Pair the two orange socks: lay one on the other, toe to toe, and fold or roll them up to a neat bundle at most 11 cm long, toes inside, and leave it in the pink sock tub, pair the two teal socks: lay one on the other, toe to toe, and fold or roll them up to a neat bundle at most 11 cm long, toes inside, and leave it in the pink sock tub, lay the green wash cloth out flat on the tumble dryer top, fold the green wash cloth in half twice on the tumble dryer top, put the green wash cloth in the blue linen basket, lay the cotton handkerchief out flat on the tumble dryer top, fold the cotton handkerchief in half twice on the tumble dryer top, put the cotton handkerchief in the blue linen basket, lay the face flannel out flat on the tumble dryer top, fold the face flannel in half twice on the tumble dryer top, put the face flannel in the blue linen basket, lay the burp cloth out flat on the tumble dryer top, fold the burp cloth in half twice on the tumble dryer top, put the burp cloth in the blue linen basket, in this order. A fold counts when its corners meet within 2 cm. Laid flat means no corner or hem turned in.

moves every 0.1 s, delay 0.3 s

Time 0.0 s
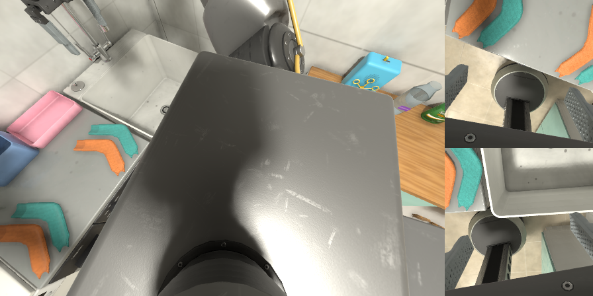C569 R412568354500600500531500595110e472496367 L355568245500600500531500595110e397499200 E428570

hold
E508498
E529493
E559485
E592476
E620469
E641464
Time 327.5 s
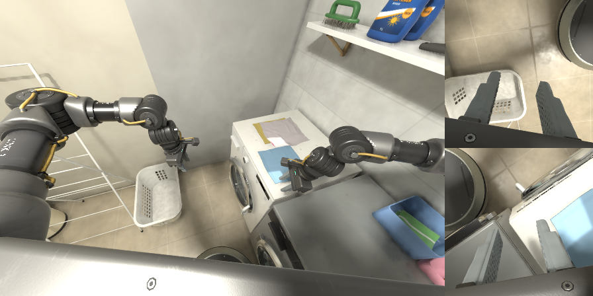C549 R564645322473595512508489599040e638562292 L461639341514599506492507401042e394556326 E505550

L501499499 B500500551
R501500499 B500500546
B500500541
B500500538
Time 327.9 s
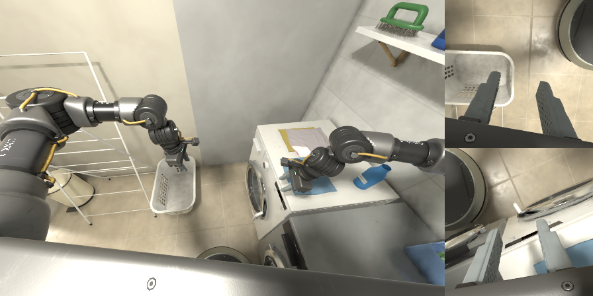C550 R564645322473595512508489599040e638562292 L461639341514599506492507401042e394556326 E505550

B500500532
L500500500 B500500528
B501500523
L501500500 B500500518
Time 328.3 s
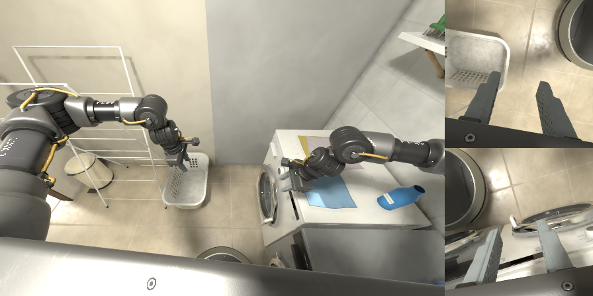C549 R564645322473595513508489599040e638562292 L461639341514599506492507401042e394556326 E505550

R501500499 L502500500500501500500 B500500513
L501500500 B500500508
B501500503
B506500500
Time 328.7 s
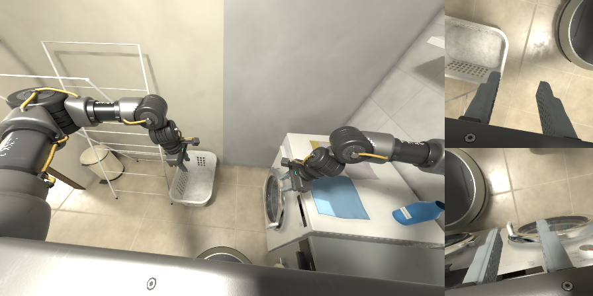C549 R564645322473595513508489599040e638562292 L461639342514599506492507401042e394556326 E505550

B516500499
B527500499
B538500500
B547500500
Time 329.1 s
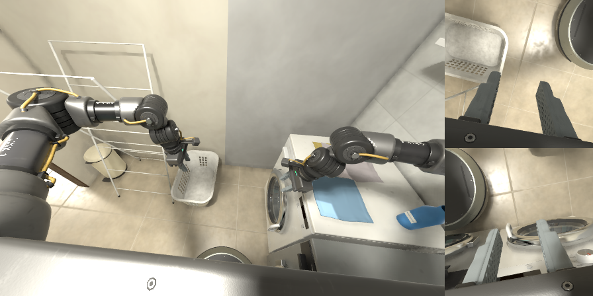C549 R564645322473595513508489599040e638562293 L461639342515599506491507401042e394556327 E505550

B554500500
B560500500
B564500500
B567500500
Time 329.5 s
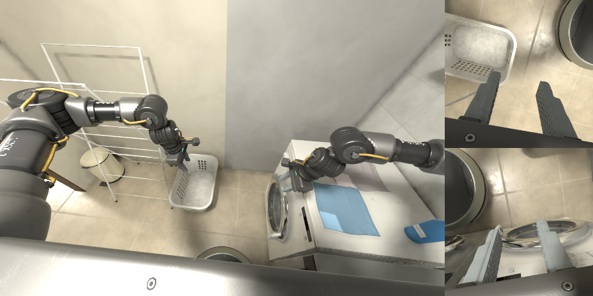C549 R564645322473595513508489599040e638562292 L461639342514599506491507401042e394556326 E505550

B567500500
R500500501 B567500500
B562500500
B557500500
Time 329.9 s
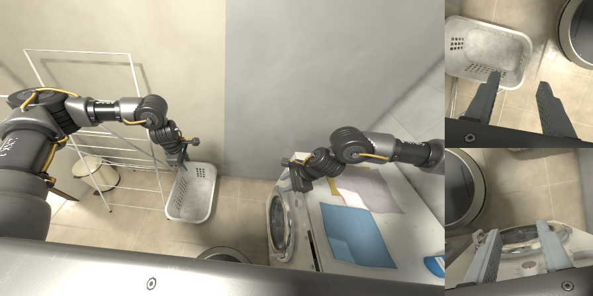C549 R564645322473595513508489599040e638562292 L461639342514599506491507401042e394556326 E505550

B549500500
B542500500
B532500500
B522500500
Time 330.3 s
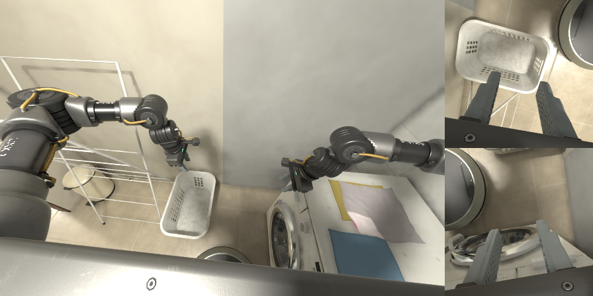C550 R564646321473595512508490599040e638562291 L461639341514599506491507401042e394556325 E505550

B510500500
B502500497
B500500491
B500500482
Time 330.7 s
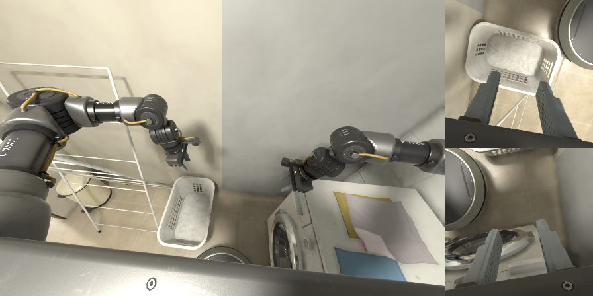C550 R564646321473596512508490599040e638562291 L461639341514599505491507401042e394556325 E505550

B501500473
R502501502 L502501502 B501500465
B502500459
L502499499 B502499451
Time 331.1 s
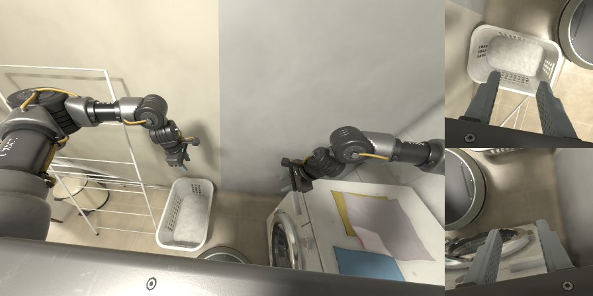C549 R565645322473595513508489599040e638562293 L461639342515599506491507401042e395556327 E505550

B502499444
R501500499 B502499438
B503499433
B503499429
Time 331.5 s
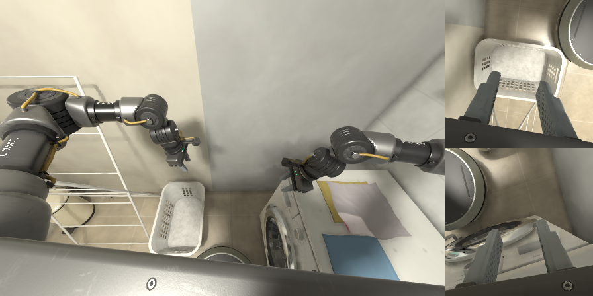C550 R565645322473595512508489599040e638562292 L462639342515599506491507401042e394556326 E505550

B503499425
B504499422
R500499498 B504499419
L501500500 B503499416
